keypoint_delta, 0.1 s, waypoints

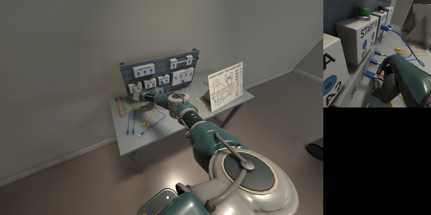R -86 624 666, -13 89 44, 90 -8 43, 7, tips 16 31 106, 18 61 108, 7 45 63, -10 43 56, -22 42 51. Base. Head -33 48. Camera 1450, 0 75 67, 100 0 0

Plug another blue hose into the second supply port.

R502500499496501497504501501t500500500i500501500m500499504r500499503l500499502 B500500500 E502500
